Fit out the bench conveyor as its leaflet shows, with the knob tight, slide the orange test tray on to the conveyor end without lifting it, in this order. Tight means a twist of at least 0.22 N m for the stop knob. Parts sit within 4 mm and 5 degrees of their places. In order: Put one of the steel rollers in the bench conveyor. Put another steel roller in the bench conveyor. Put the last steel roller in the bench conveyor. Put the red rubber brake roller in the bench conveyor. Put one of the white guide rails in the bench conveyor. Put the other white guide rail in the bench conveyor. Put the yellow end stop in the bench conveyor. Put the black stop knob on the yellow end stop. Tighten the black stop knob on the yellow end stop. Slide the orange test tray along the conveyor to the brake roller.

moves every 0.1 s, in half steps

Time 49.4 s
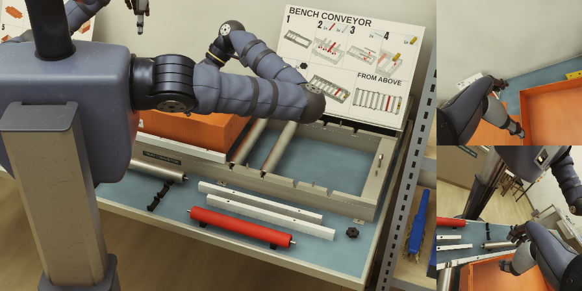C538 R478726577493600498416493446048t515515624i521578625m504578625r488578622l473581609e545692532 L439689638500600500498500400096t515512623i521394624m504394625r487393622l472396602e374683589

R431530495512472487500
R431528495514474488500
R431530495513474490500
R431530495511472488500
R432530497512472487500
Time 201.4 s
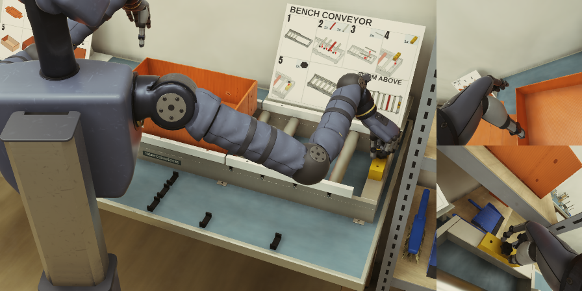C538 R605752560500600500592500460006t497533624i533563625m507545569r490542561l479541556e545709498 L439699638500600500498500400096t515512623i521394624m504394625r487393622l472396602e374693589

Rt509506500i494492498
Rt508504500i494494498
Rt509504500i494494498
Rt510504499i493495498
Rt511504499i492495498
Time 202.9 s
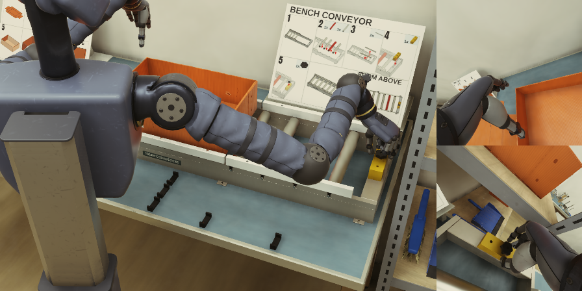C538 R605752560500600500592500460023t512521625i518574626m507545569r490542561l479541556e545709498 L439699638500600500498500400096t515512623i521394624m504394625r487393622l472396602e374693589

Rt482509500i517492500
Rt490510499i510491499
Rt500510500i501491499
Rt507511499i495490498
Rt508510499i493490498
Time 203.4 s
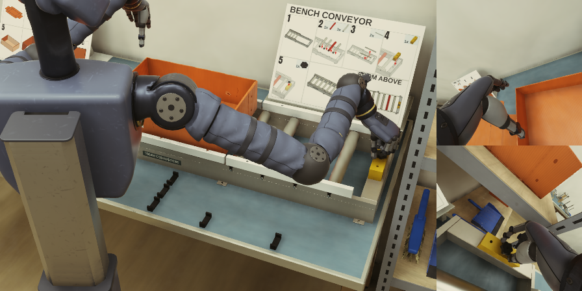C538 R605752560500600500591500460004t498534625i533562625m507545569r490542561l479541556e545709498 L439699638500600500498500400096t515512623i521394624m504394625r487393622l472396602e374693589

Rt508505500i494493499
Rt508504500i494494498
Rt510504500i494495498
Rt511504499i493495498
Rt512504498i491494497
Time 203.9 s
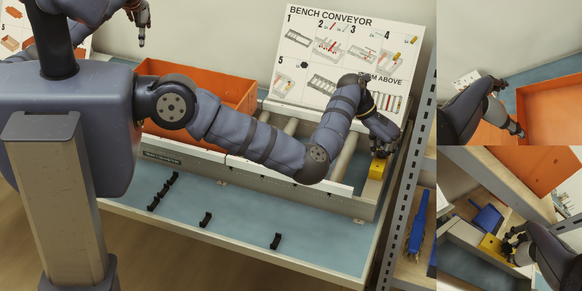C538 R605752560500600500592500460009t503531625i528566626m507545569r490542561l479541556e545709498 L439699638500600500498500400096t515512623i521394624m504394625r487393622l472396602e374693589

Rt513505498i491494498
Rt512507497i492492497
Rt510509497i494491498
Rt508510497
Rt503498500i497502500
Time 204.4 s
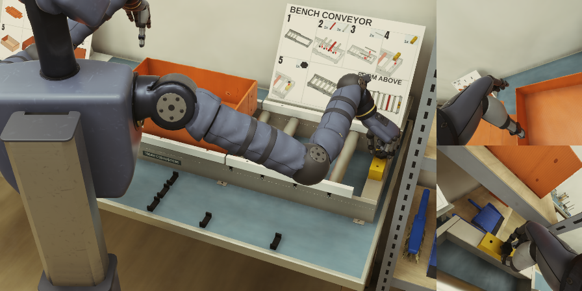C538 R605752560500600500592500460015t515527624i515570626m507545569r490542561l479541555e545709498 L439699638500600500498500400096t515512623i521394624m504394625r487393622l472396602e374693589

Rt502495500i499505500
Rt499495500
Rt492497500i507502500
Rt484502500i515497500
Rt481508500i518492500
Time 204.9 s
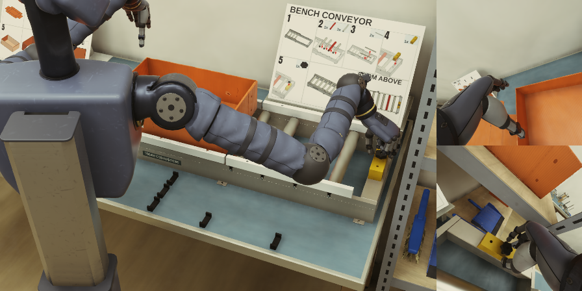C538 R605752560500600500592500460022t509522624i522574626m507545569r490542561l479541556e545709498 L439699638500600500498500400096t515512623i521394624m504394625r487393622l472396602e374693589

Rt486510500i513491500
Rt496510499i504491499
Rt505511499i497490498
Rt508511500i493490498
Rt508505501
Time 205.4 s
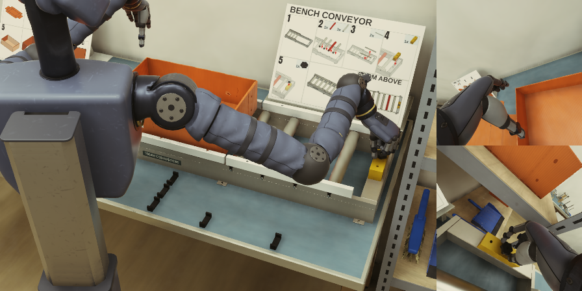C538 R605752560500600500591500460004t498535624i532562625m507545569r490542561l479541556e545709498 L439699638500600500498500400096t515512623i521394624m504394625r487393622l472396602e374693589

Rt508504500i494494498
Rt510504499i494494498
Rt511504499i493494498
Rt512504498i492494497
Rt512505498i491494497
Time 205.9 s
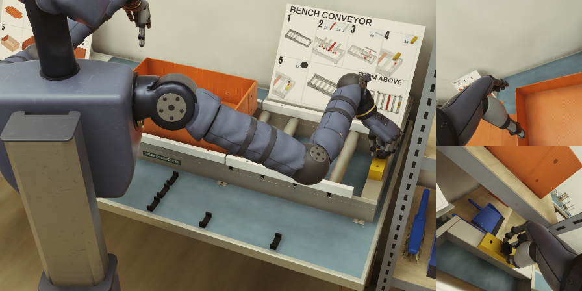C538 R605752560500600500592500460011t504530625i526567626m507545569r490542561l479541556e545709498 L439699638500600500498500400096t515512623i521394624m504394625r487393622l472396602e374693589

Rt512506498i491493498
Rt511508498i493491498
Rt509509497
Rt504499500i497501500
Rt502496500i498504500
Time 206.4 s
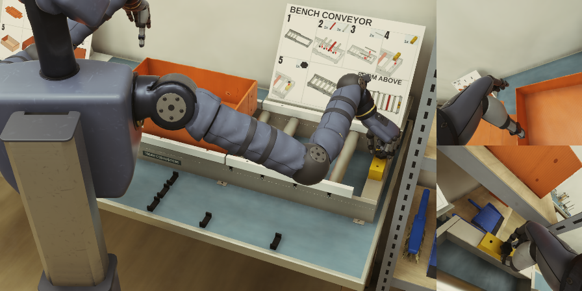C538 R605752560500600500592500460016t516526624i515570626m507545569r490542561l479541556e545709498 L439699638500600500498500400096t515512623i521394624m504394625r487393622l472396602e374693589

Rt501495500i499505500
Rt496496500i504503500
R500500500t488500500i512499500
Rt481506500i517494500
Rt483509500i516491500
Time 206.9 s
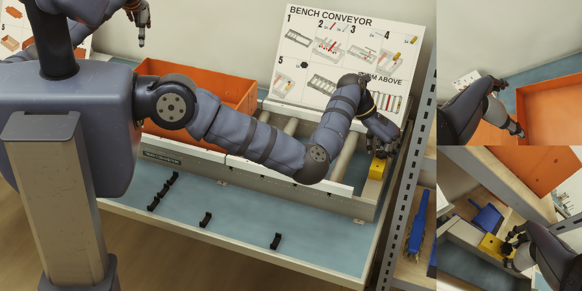C538 R605752560500600500592500460020t504523625i526572626m507545569r490542561l479541556e545709498 L439699638500600500498500400096t515512623i521394624m504394625r487393622l472396602e374693589

Rt491510499i508491499
Rt501511500i499490499
Rt508511500i494489498
Rt510507500
Ri495494498
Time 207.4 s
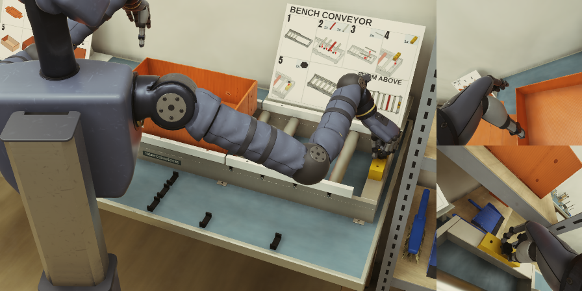C538 R605752560500600500591500460004t498535624i532562626m507545569r490542561l479541556e545709498 L439699638500600500498500400096t515512623i521394624m504394625r487393622l472396602e374693589

Rt509504500i494494498
Rt510504499i493495498
Rt511504499i492495498
Rt512505498i491494498
Rt513506498i491493498
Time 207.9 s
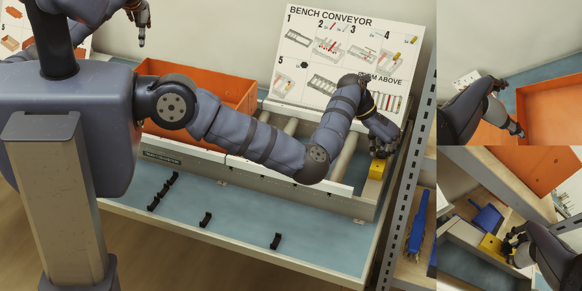C538 R606752560500600500592500460012t505529625i524567626m507545569r490542561l479541555e545709498 L439699638500600500498500400096t515512623i521394624m504394625r487393622l472396602e374693589

Rt512507497i492492497
Rt511509497
Rt505499500i496501500
Rt503497500i498503500
Rt502495500i499505500
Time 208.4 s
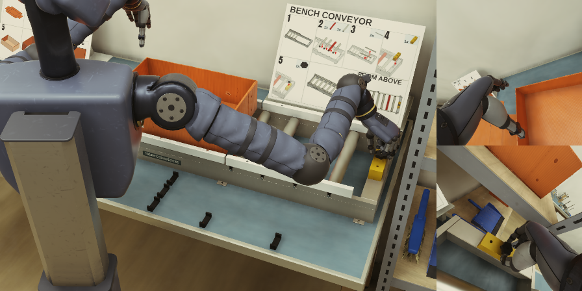C538 R605752560500600500592500460018t516525625i515571626m507545569r490542561l479541556e545709498 L439699638500600500498500400096t515512623i521394624m504394625r487393622l472396602e374693589

Rt498496500i501504500
Rt490499500i508501500
Rt483504500i515496500
Rt482509500i518491500
Rt488510500i512491500
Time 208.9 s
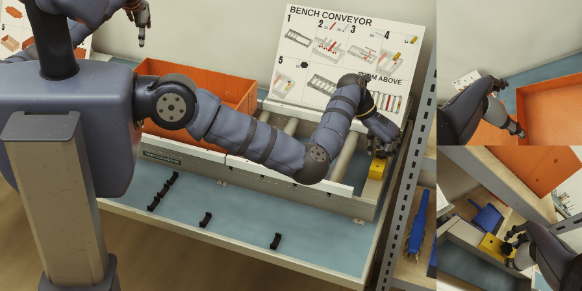C538 R605752560500600500592500460018t500525625i529571626m507545569r490542561l479541556e545709498 L439699638500600500498500400096t515512623i521394624m504394625r487393622l472396602e374693589

Rt498510499i503491499
Rt506511499i496490498
Rt508510500i493490498
Rt508505500i494493498
R498500499t509504500i494494498
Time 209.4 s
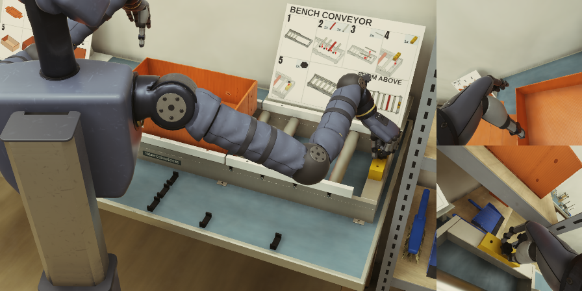C538 R605752560500600500592500460004t498534624i531563626m507545569r490542561l479541556e545709498 L439699638500600500498500400096t515512623i521394624m504394625r487393622l472396602e374693589

Rt510504499i494495498
Rt511504499i493495498
Rt512504498i492494497
Rt512505498i491493498
Rt512507498i491492498
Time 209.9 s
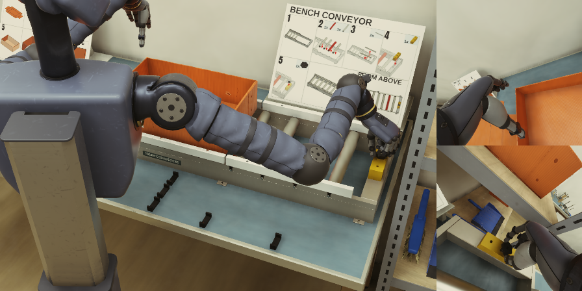C538 R605752560500600500592500460013t508528624i523568626m507545569r490542561l479541556e545710498 L439699638500600500498500400096t515512623i521394624m504394625r487393622l472396602e374693589

Rt511508498i493491498
hold
Rt503498500i497501500
Rt501495499i498504500
Ri499505500
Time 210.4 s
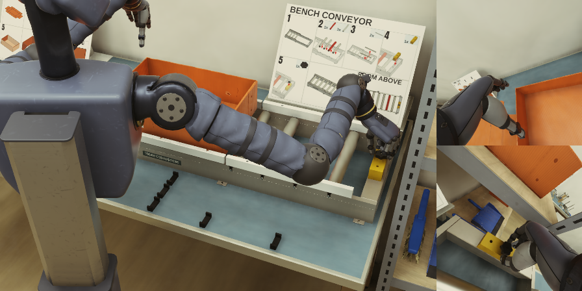C538 R605752560500600500592500460018t516525625i514572626m507545569r490542561l479541555e545710498 L439699638500600500498500400096t515512623i521394624m504394625r487393622l472396602e374693589

Rt494497500i505503500
Rt486501500i514498500
Rt481507500i518493500
Rt484509500i515491500
Rt494510500i506491499
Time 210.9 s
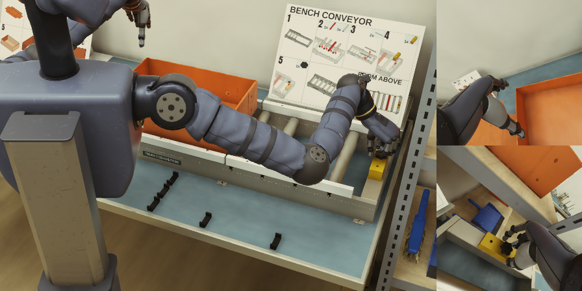C538 R605752560500600500592500460014t497527624i532568626m507545569r490542561l479541556e545710498 L439699638500600500498500400096t515512623i521394624m504394625r487393622l472396602e374693589

Rt503510500i498490499
Rt508511500i493489498
Rt509506500i494492498
hold
Rt509504500i494494498
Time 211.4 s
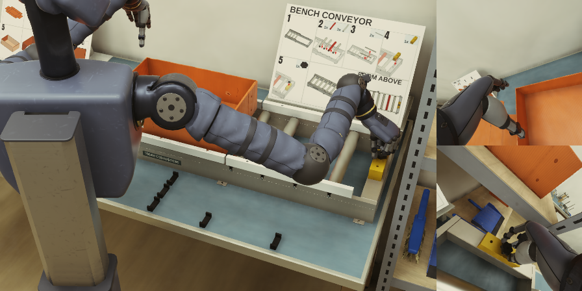C538 R605752560500600500592500460005t499534624i531563626m507545569r490542561l479541556e545709498 L439699638500600500498500400096t515512623i521394624m504394625r487393622l472396602e374693589

Rt510504499i493495498
Rt511504498i491495497
Rt512505498i491494497
Rt512506498i491493498
Rt512507498i493491498
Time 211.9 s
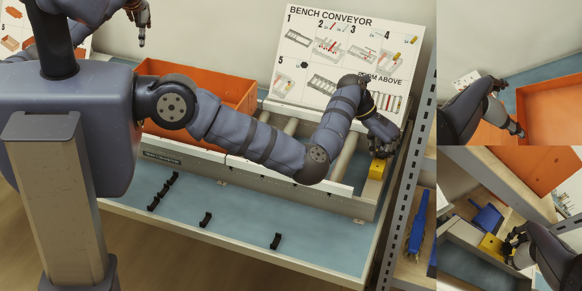C538 R605752560500600500592500460014t509528625i521569626m507545569r490542561l479541556e545710498 L439699638500600500498500400096t515512623i521394624m504394625r487393622l472396602e374693589

Rt510509497i495491498
Rt505499500i497500500
Rt502496500i498503500
Rt501495500i499505500
Rt497496500i502503500
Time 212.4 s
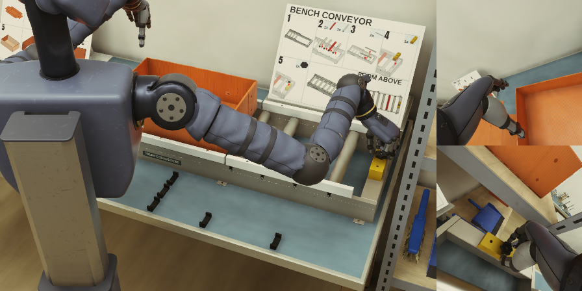C538 R605752560500600500592500460020t517524625i514573626m507545569r490542561l479541556e545710498 L439699638500600500498500400096t515512623i521394624m504394625r487393622l472396602e374693589

Rt489499500i510500500
R500500500t482505500i517495500
Rt482509500i517491500
Rt490510499i510491499
Rt500510500i501491499
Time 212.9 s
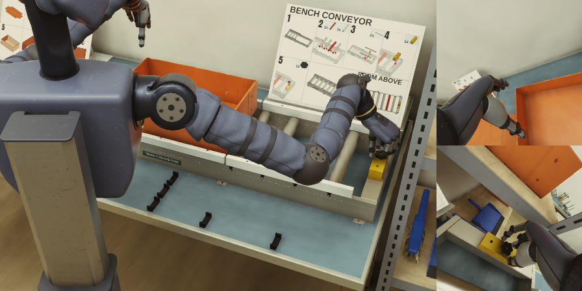C538 R605752560500600500592500460011t496529624i534566626m507545569r490542561l479541556e545709498 L439699638500600500498500400096t515512623i521394624m504394625r487393622l472396602e374693589

Rt506511500i494490498
Rt508510499i493490498
Rt508505500i494493499
Rt509504499i495494498
Rt510503500i494494498
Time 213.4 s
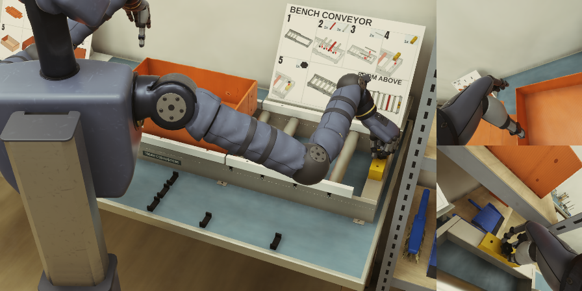C538 R605752560500600500592500460006t500533624i530564626m507545569r490542561l479541556e545709498 L439699638500600500498500400096t515512623i521394624m504394625r487393622l472396602e374693589

Rt511504498i492495497
Rt512505498i491494497
Rt512506498i491494498
Rt512507498i492492498
Rt511509497i494491498
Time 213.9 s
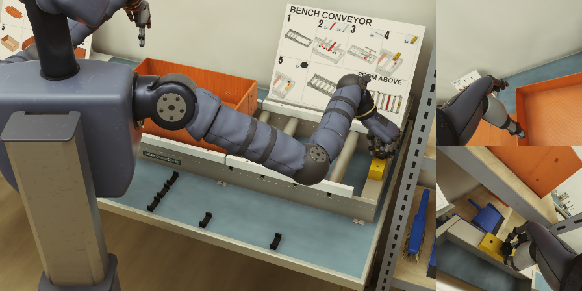C538 R605752560500600500592500460015t511527625i519569626m507545569r490542561l479541556e545710498 L439699638500600500498500400096t515512623i521394624m504394625r487393622l472396602e374693589

hold
Rt503497500i498502500
Rt501495500i499505500
Rt499495500i500505500
Rt492497500i507502500
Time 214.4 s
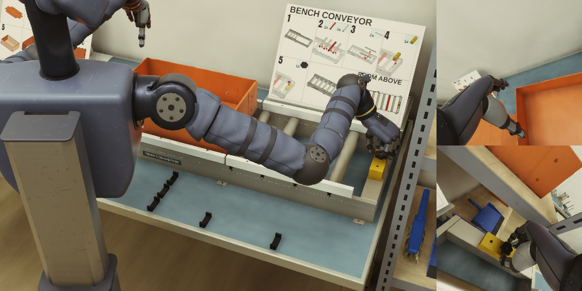C538 R605752560500600500592500460022t517523624i514574626m507545569r490542561l479541556e545709498 L439699638500600500498500400096t515512623i521394624m504394625r487393622l472396602e374693589

Rt484502500i514497500
Rt481508500i518492500
Rt486510500i513491500
Rt495510499i504491499
Rt504511499i496490498
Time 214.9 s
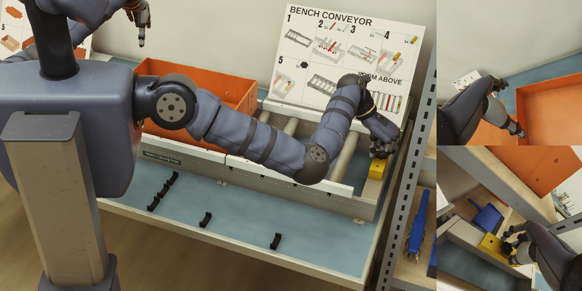C538 R605752560500600500592500460009t495531624i534565626m507545569r490542561l479541556e545709498 L439699638500600500498500400096t515512623i521394624m504394625r487393622l472396602e374693589

Rt508511500i493489498
Rt509505501i495492499
Rt509504500i495494498
Rt510503500i494494498
Rt510503499i492495498
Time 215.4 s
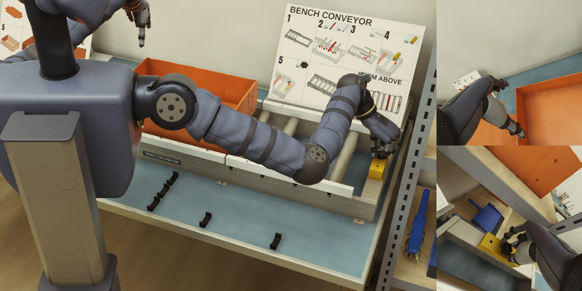C538 R605752560500600500592500460006t501533625i530564626m507545569r490542561l479541556e545709498 L439699638500600500498500400096t515512623i521394624m504394625r487393622l472396602e374693589

Rt511504498i491494497
Rt512505498i491494498
Rt513506498i492493498
Rt512508498i493491498
hold
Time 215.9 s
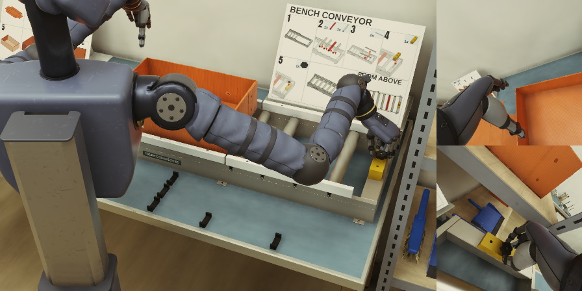C538 R605752560500600500592500460015t513527625i517570626m507545569r490542561l479541556e545710498 L439699638500600500498500400096t515512623i521394624m504394625r487393622l472396602e374693589

Rt504499500i497501500
Rt502496500i498504500
Rt501495500i499505500
Rt496496499i504503499
R500500500t487500499i512499499
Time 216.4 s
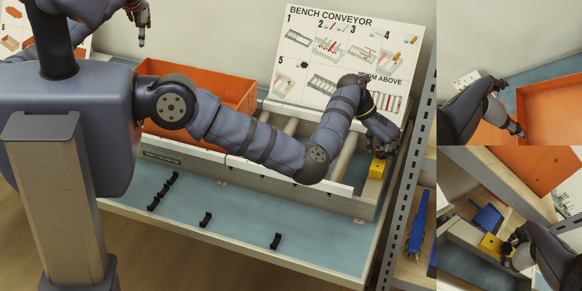C538 R605752560500600500592500460022t516522625i515574626m507545569r490542561l479541556e545710498 L439699638500600500498500400096t515512623i521394624m504394625r487393622l472396602e374693589

Rt481506500i517494500
Rt483509500i516491500
Rt492510500i508491500
Rt502511499i499490499
Rt508511499i494490498
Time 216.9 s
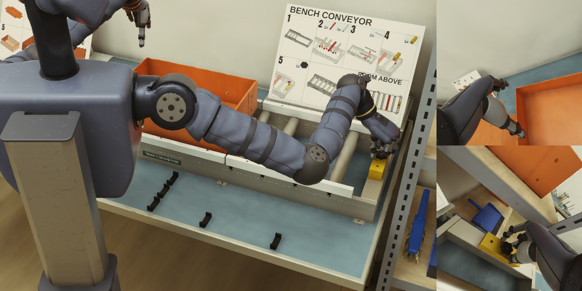C538 R605752560500600500592500460006t496533624i533563626m507545569r490542561l479541556e545710498 L439699638500600500498500400096t515512623i521394624m504394625r487393622l472396602e374693589

Rt509507500i494492498
hold
Rt509504500i494494498
Rt510504499i493495498
Rt512504499i492495498
